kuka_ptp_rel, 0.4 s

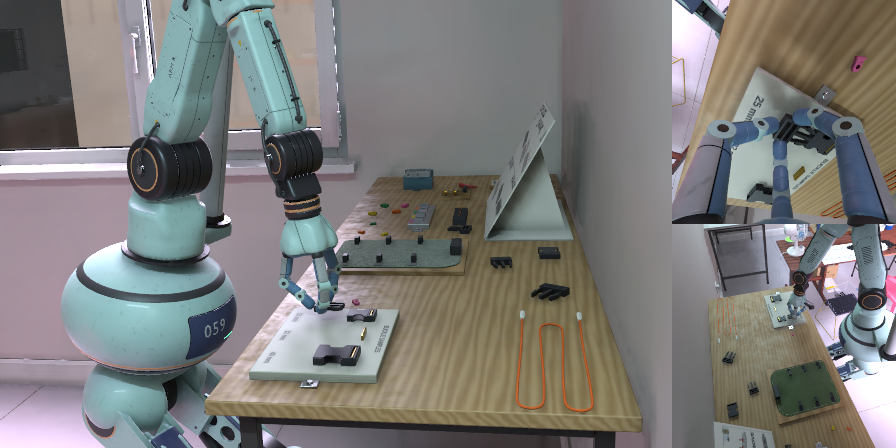R joints 13 7 140 18 18 -48, 300 -61 39, 11 3 -99, 95 31 11, 25, tips 0 -15 142, 22 7 145, -22 7 144. Torso joints 184. Base. Camera 961 -1192 482, -47 85 -23, 88 47 -5

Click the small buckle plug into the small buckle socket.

PTP_REL {A1 0.69, A2 1.90, A3 -0.80, A4 1.72, A5 -0.94, A6 -2.40}
GRIP(10.5)
